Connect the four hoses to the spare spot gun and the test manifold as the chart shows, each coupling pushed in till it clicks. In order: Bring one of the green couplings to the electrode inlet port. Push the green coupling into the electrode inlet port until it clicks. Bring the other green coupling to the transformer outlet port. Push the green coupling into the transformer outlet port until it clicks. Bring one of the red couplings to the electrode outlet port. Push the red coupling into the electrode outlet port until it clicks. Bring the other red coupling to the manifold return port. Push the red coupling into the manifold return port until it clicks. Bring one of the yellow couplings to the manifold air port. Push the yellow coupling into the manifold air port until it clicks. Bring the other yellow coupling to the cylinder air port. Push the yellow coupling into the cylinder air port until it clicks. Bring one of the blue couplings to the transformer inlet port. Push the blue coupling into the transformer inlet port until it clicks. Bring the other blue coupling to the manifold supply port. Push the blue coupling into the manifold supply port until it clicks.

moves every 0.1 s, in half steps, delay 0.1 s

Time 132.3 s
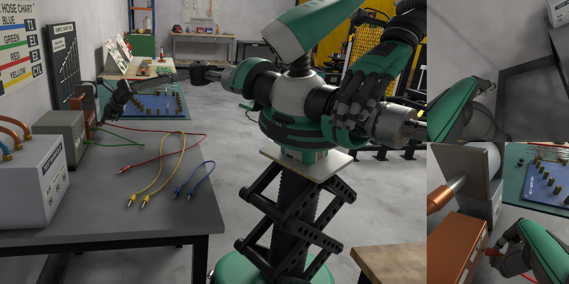C522 R381616579450585480484514598001t514533624i517553624m507545563r490543556l478542551e487559596 L565538387500600500581500558096t515512623i521394624m504394625r487393622l472396602e642552392

hold
R485498498
R483498499
hold
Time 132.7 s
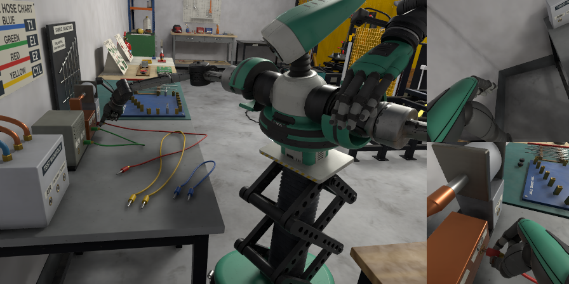C522 R381616579450585480484514598001t513534624i517553624m507545563r490543556l478542551e486560596 L566538387500600500581500558096t515512623i521394624m504394625r487393622l472396602e642552392

R486498499
R486496499
R486496499t511523491i503484493
R486496499
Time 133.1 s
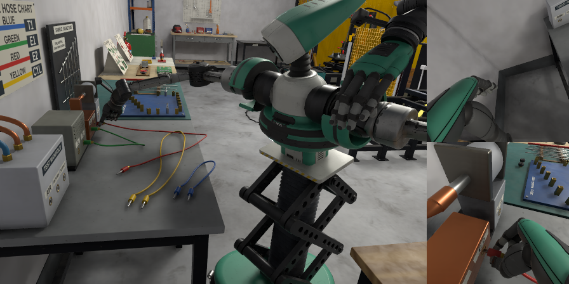C522 R380616579450585480484514598001t513534624i517553624m507545563r490543556l478542551e486560595 L566538387500600500581500558096t515512623i521394624m504394625r487393622l472396602e642552392

R486496499
hold
hold
hold
R486498499
